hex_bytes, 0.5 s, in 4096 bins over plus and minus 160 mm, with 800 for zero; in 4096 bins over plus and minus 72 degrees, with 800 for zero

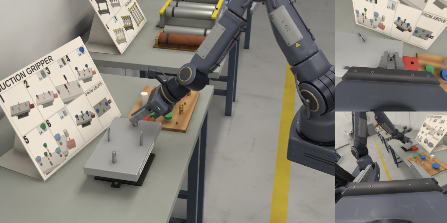R 352 631 1831, -43 27 -86, -85 20 49, 110. L -90 837 1448, -75 66 12, 15 0 99, 18. Camera 951, 0 49 87, 100 -1 0

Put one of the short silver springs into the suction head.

8008008008008008000007DB80381B800800800B32
